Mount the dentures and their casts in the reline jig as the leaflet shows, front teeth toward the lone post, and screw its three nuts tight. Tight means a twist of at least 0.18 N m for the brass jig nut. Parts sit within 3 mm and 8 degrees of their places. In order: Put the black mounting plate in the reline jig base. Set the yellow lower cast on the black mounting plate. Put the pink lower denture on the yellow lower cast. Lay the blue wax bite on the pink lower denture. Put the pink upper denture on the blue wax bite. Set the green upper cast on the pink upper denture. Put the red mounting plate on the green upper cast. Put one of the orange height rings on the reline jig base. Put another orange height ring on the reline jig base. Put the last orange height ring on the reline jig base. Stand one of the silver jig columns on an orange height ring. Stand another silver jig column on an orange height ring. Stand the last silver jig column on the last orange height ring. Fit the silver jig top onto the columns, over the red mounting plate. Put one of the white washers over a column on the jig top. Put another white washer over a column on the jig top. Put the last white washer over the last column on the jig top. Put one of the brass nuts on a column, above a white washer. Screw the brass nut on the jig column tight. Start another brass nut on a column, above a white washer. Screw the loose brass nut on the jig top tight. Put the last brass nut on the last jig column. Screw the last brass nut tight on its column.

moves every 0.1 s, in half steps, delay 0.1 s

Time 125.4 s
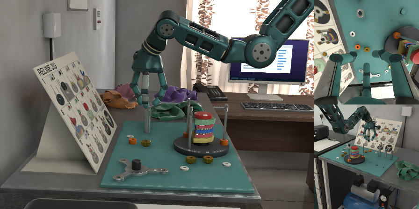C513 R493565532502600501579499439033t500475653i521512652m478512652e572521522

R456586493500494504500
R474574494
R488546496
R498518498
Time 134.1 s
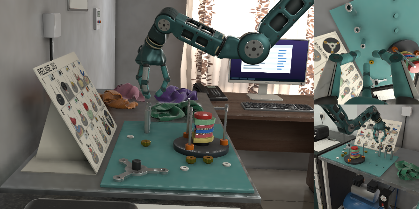C513 R496562556501600500567499425034t500475652i522512652m478513652e571520531

R496540506
hold
R500502498
hold
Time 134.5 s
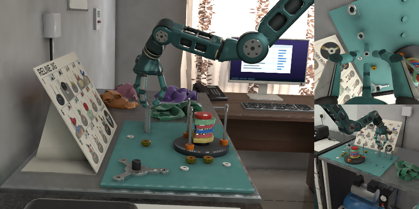C513 R495569558501600500567500426034t500475652i522512652m478513652e571520533

R500506500t500502500i499499500m501499500
R500524498t500504499i496498499m505497499
R500542498t500501500i499500500m501499500
R502548498t500504498i495497498m505497498
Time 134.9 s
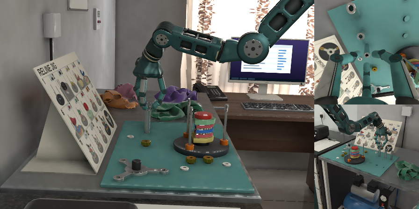C513 R495572558500600500567500426029t500477652i520511652m480511652e571520533

R502542500t500499501i501501501m498501501
R500526500
R500508500t500498501
hold
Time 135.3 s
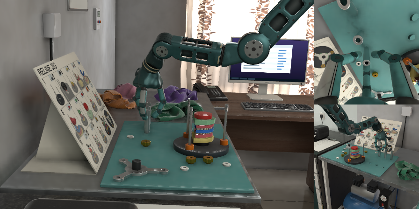C513 R495579558501600500567500426029t500477653i520511652m480512652e571520533

hold
Rt500503500i498499500m503498500
R500500500500502500500t500509500i493496500m508496500
Rt500503500i498499499m503498499
Rt500508497i489494495m511494495
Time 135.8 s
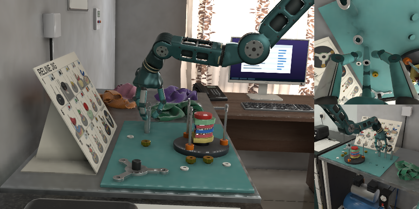C513 R495579558500600500567500426025t500480652i519511653m482511653e572520533

Rt500503500i497498500m504498500
hold
Rt500502499i498499499m503498499
Rt500509494i487493492m513493491
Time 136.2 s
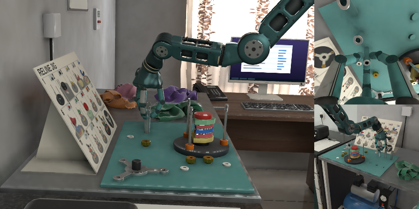C513 R495579558500600500567500425015t500484652i514508652m487508653e571520533

Rt500516490i479488485m521488484
R498498500
R500486500m519489487
R500472498t500514493
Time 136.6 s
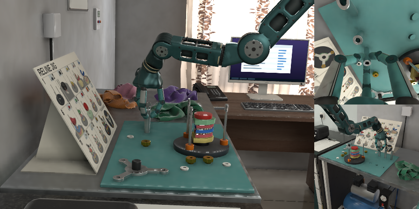C513 R495579558500600500567500425011t500486650i513507651m489507650e571520533

R504460498
R506446496
R516428492
R528414484500498500500
